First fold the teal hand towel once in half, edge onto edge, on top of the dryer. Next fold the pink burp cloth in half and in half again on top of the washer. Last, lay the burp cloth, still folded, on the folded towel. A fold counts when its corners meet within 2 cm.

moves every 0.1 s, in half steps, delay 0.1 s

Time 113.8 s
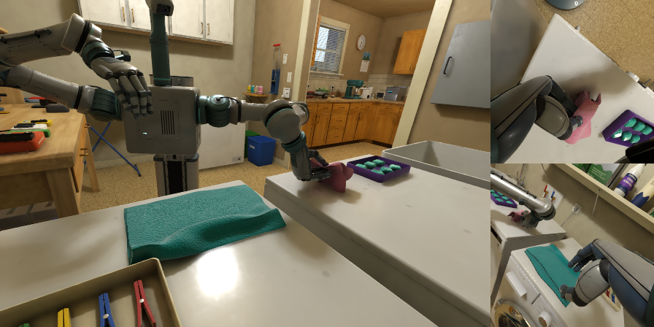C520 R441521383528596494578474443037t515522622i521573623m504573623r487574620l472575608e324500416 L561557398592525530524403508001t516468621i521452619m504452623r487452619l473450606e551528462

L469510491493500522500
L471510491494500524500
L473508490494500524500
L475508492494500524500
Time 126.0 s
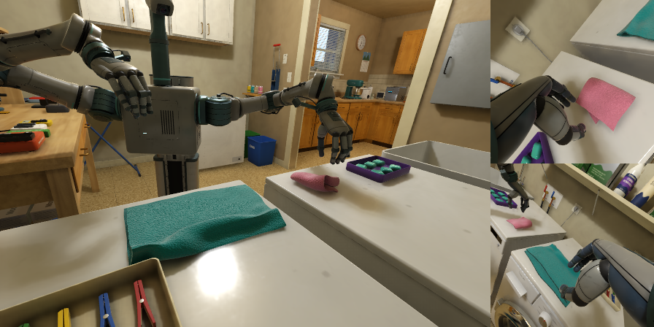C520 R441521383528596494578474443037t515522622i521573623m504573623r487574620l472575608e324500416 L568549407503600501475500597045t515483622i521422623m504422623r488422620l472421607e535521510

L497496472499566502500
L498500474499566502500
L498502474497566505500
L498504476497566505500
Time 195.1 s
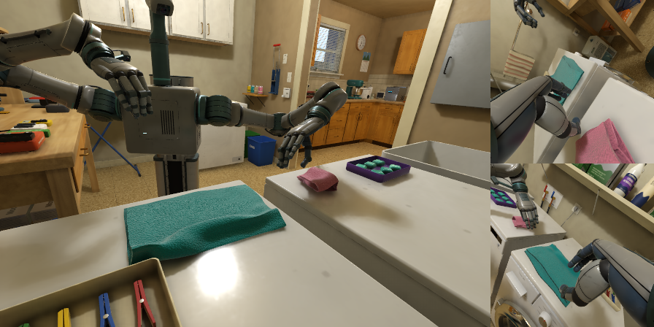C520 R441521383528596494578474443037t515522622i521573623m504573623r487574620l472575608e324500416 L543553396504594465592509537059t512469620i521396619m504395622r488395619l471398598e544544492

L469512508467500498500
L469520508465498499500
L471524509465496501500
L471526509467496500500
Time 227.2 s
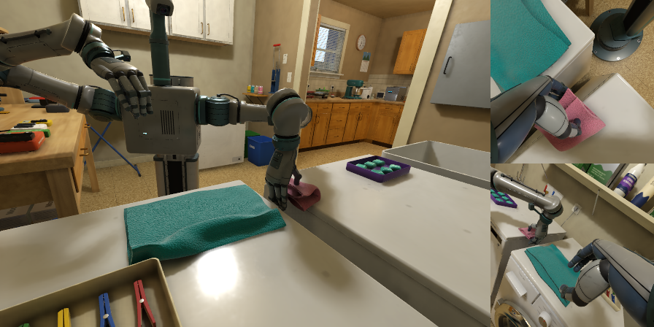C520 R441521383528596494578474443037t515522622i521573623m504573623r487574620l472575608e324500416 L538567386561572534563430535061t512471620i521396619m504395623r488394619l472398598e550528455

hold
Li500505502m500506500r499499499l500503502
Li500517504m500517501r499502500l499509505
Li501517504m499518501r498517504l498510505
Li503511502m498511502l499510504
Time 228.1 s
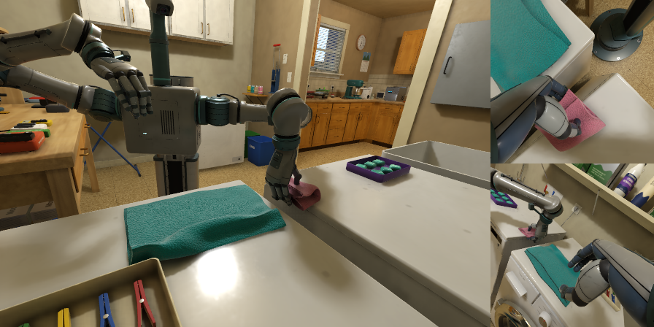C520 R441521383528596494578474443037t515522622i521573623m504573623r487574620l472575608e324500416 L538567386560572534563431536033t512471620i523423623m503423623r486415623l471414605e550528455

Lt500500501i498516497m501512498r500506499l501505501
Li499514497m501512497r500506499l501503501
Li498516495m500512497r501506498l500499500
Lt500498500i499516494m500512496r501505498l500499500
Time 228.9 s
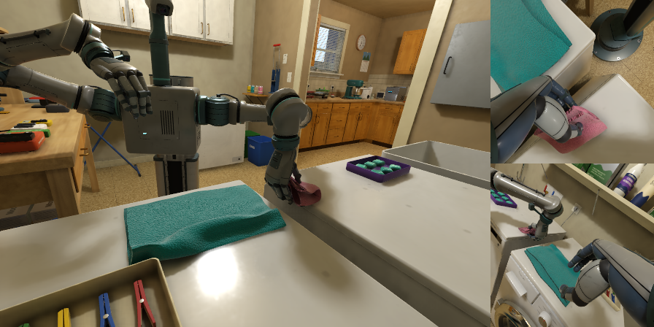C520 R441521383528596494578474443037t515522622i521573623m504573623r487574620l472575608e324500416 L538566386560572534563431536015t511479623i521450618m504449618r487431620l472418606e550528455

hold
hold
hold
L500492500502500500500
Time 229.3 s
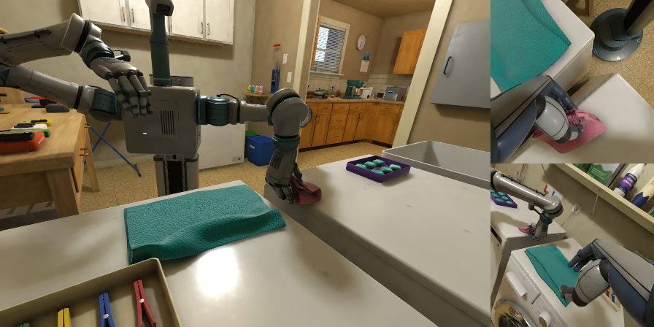C520 R441521383528596494578474443037t515522622i521573623m504573623r487574620l472575608e324500416 L538567386561572534563431535015t511481623i519452616m504451616r487432619l472418606e550528455

L498484500
L496476499501498498500
L493472498
L491470496501500496500
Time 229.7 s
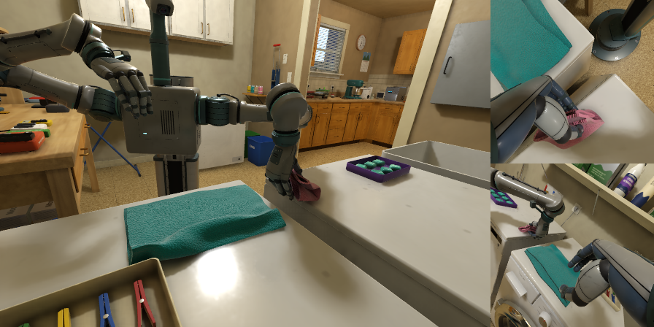C520 R441521383528596494578474443037t515522622i521573623m504573623r487574620l472575608e324500416 L537563386561571536561429535014t511481623i519453616m504451616r487432619l472418606e550528454

L489468497503500495500e499500478
L484464494503500495500e495502472
L483466490
L480466486501500496500
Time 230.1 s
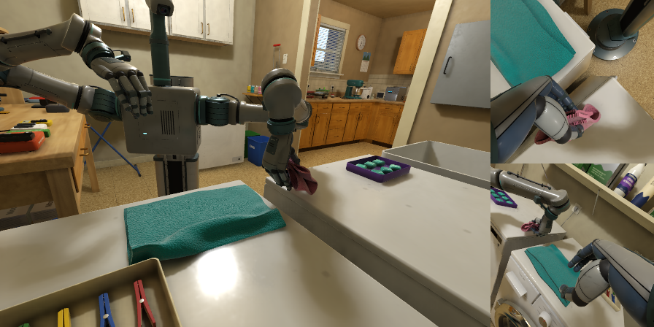C520 R441521383528596494578474443037t515522622i521573623m504573623r487574620l472575608e324500416 L534555385563568536560427534014t511481623i519453616m504452616r488432619l472418606e549528450

L478466487503500495500
L485478491
hold
L500500500
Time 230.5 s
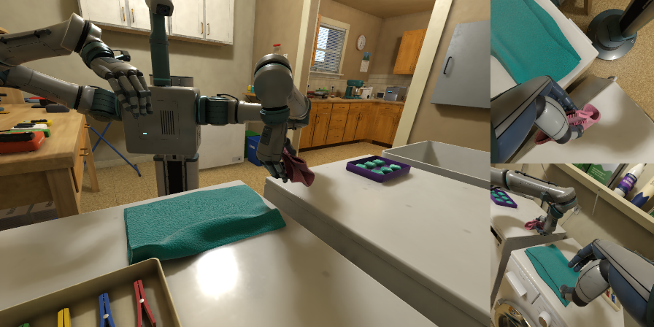C520 R441521383528596494578474443037t515522622i521573623m504573623r487574620l472575608e324500416 L531550383565567537558426533014t511481623i519454616m504452616r488432619l472418606e548525444

hold
hold
L477496489e495488487
L454490481e489476472
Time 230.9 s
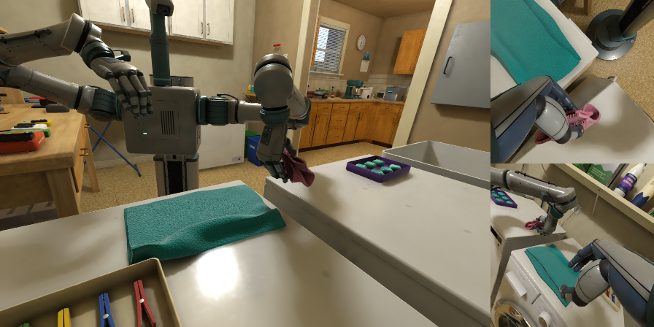C520 R441521383528596494578474443037t515522622i521573623m504573623r487574620l472575608e324500416 L531550383564567537558426533014t511481623i519454616m504452616r488432619l472418606e548525444

L442488473500502500500e482468459
L439490470e480468460
L434494469499502502500e474468455
L430496466e473468457
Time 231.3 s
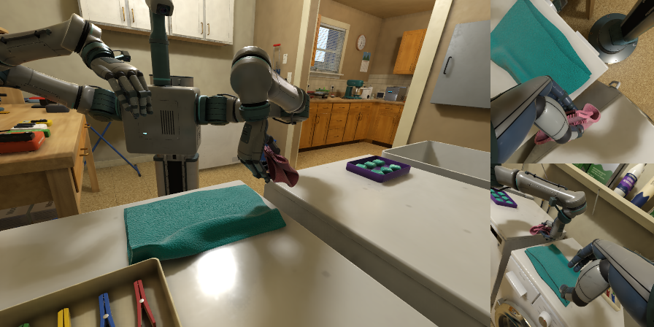C520 R441521383528596494578474443037t515522622i521573623m504573623r487574620l472575608e324500416 L518547377565567537559426532014t511481623i519454616m504452616r488432619l472418606e544519436

L427498465497502503500e467472452
L423502464497502503500
L425506463497502505500
L427508465
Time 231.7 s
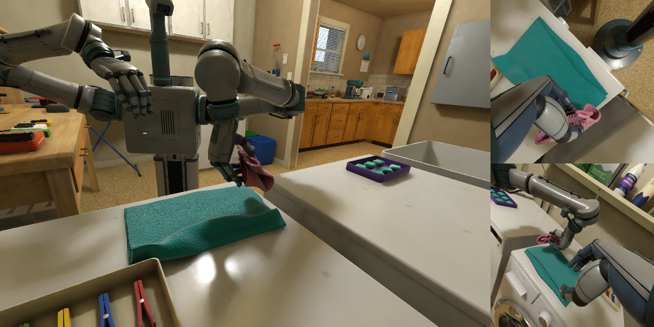C520 R441521383528596494578474443037t515522622i521573623m504573623r487574620l472575608e324500416 L502547368564569535560427533014t511481623i519454616m504452616r488432619l472418606e537513425

L428510467497502505500
L430514468496502507500e465510459
L442524473493502512500e478524470
L456534480492500516500e494534485
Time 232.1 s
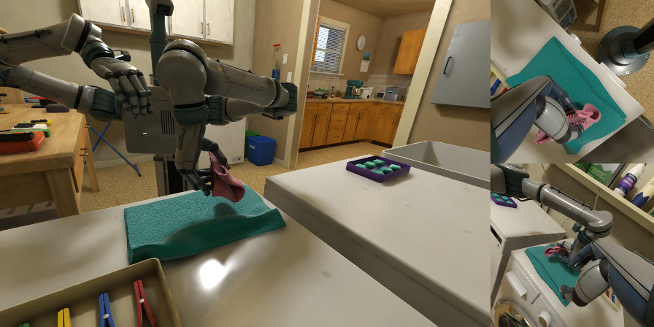C520 R441521383528596494578474443037t515522622i521573623m504573623r487574620l472575608e324500416 L486550361562572532564431533014t511481623i519453616m504452616r488432619l472418606e528512415

L472536488491500521500
L482536494488500526500
L494528500486500528500
L502520501485500531500
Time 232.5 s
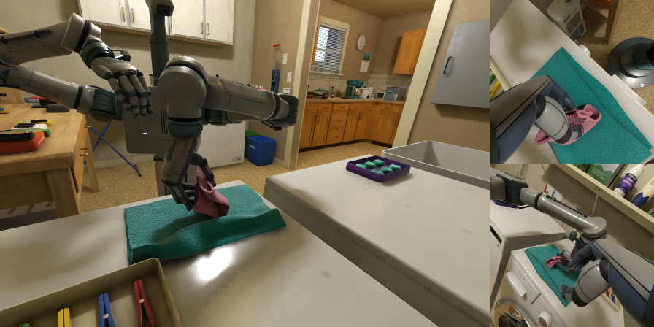C520 R441521383528596494578474443037t515522622i521573623m504573623r487574620l472575608e324500416 L480557358551581528572442538014t511481623i519453616m504452616r488432619l472418606e529520414

L505512503485500531500
L505508503486500528500
L504504501490500519500
hold
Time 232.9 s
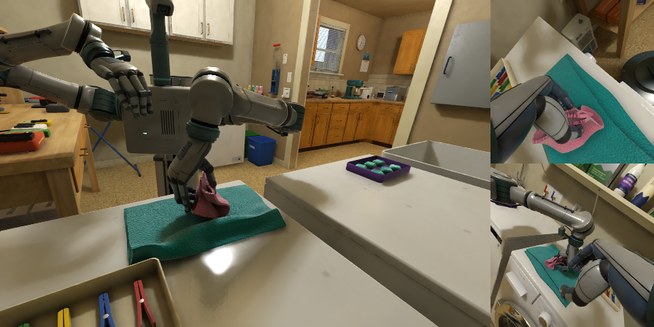C520 R441521383528596494578474443037t515522622i521573623m504573623r487574620l472575608e324500416 L480560358533593518582462543014t510481623i519453616m504452616r488432619l472418606e537526422

hold
hold
L491498496
L484492492
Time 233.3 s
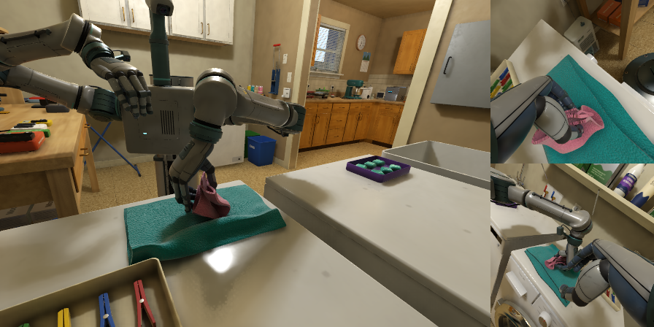C520 R441521383528596494578474443037t515522622i521573623m504573623r487574620l472575608e324500416 L480561358530594516583466544014t510481623i519453616m504452616r488432619l472418606e538526424

L479494489e487504483
L478498487
L478502487
L480502486
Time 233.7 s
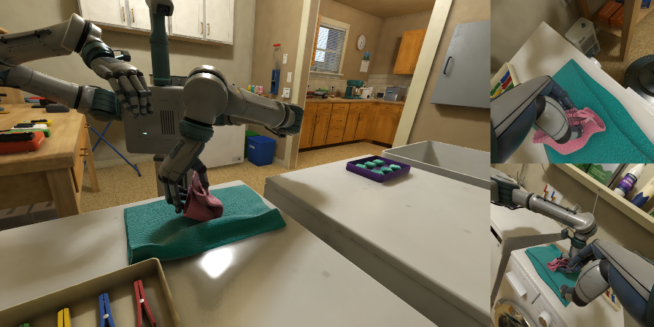C520 R441521383528596494578474443037t515522622i521573623m504573623r487574620l472575608e324500416 L476560355530594516583465544014t510481623i519453616m504452616r488432619l472418606e535527420

L480506486
L481508488
L488508495
hold
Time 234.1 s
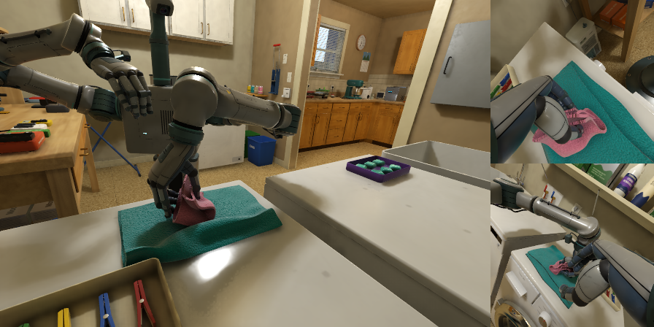C520 R441521383528596494578474443037t515522622i521573623m504573623r487574620l472575608e324500416 L472561352530594516583465544014t510482623i519453616m504452616r488432619l472418606e532526416

hold
L500500500
Li501507498m500501502r500492500l500493498
Li501484506m500487506r500485501l501490497
Lr501483501l501490497
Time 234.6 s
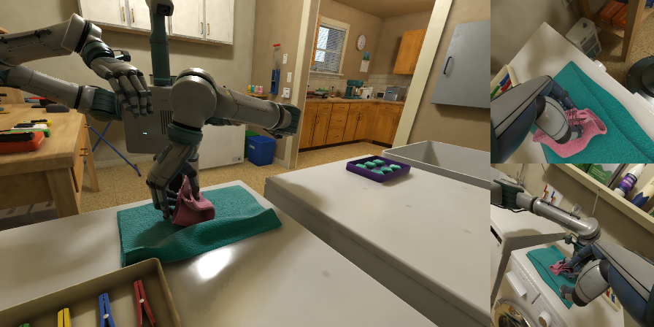C520 R441521383528596494578474443037t515522622i521573623m504573623r487574620l472575608e324500416 L471561352530594516583465544015t510482623i521453617m504451617r487428620l473415606e532527416

Li499484505m500484507r501484500l500491496
Li499483503m500483505r500488500l499491496
Li500483502m500483504r500491500l498491496
Li500483501m500483503r500493500l498492495
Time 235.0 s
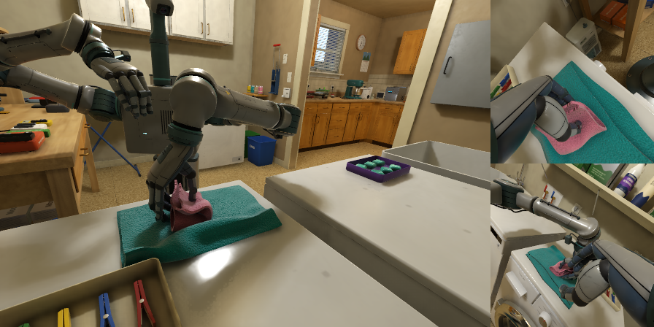C520 R441521383528596494578474443037t515522622i521573623m504573623r487574620l472575608e324500416 L471561352530594516583466544029t511474622i521430624m504430626r488409620l472403601e532527416

Li500487500m500483501r500494500
Li500488499m500485500r499494499
Li500488498m500486499r499494499
Li500489498m500486499r499494499
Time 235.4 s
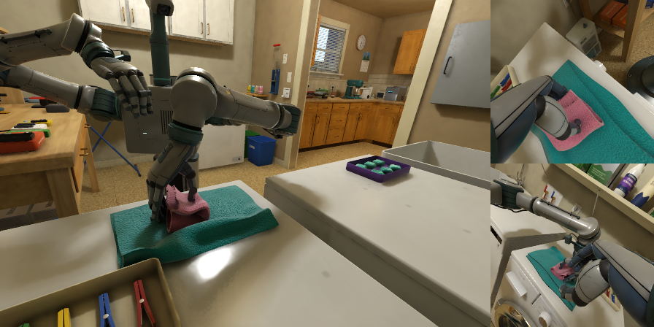C520 R441521383528596494578474443037t515522622i521573623m504573623r487574620l472575608e324500416 L471561353530594516583466544044t511472622i521413623m504415627r488401620l471396597e532527416

Li501489497m500486498
Li501489497m500486498r500496500
Li501488496m500486497r500496499
Lt500499500m500486497r500495499
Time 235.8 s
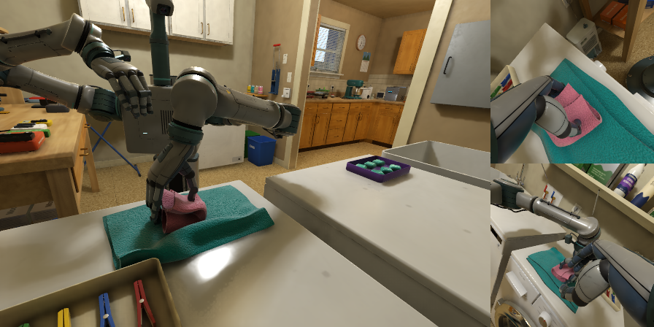C520 R441521383528596494578474443037t515522622i521573623m504573623r487574620l472575608e324500416 L471561353530594516583466544055t511472622i522399620m504405626r487395619l471396597e532527416

Lt500499499m500486496
hold
Lt501499499m500491498
Lt501499499
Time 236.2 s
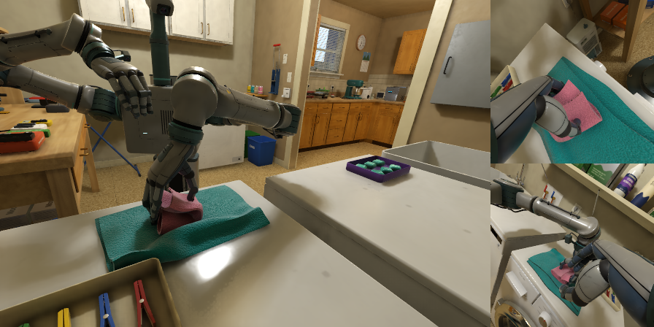C520 R441521383528596494578474443037t515522622i521573623m504573623r487574620l472575608e324500416 L471561353530594516583466544062t511471621i522392617m504396623r487390618l471396597e532527416

Lr500499499
Lt500499499
L500504498500500502500
L500500498496500509500
L500496498493500514500
L495494497493500514500
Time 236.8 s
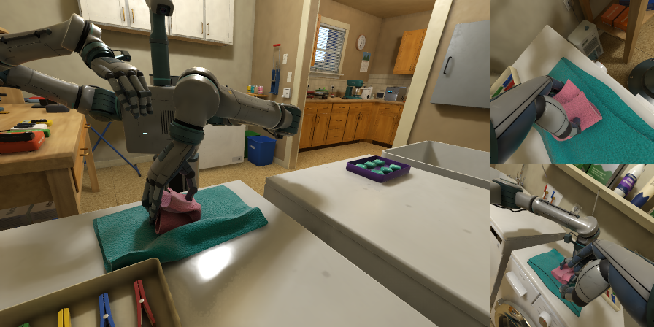C520 R441521383528596494578474443037t515522622i521573623m504573623r487574620l472575608e324500416 L471560352527595514584470544062t512469619i522392617m504394623r487389617l471396597e533527417

L488496495493500514500t500500501
L485500491496500509500
L485502491499500504500t500501501
L490500494
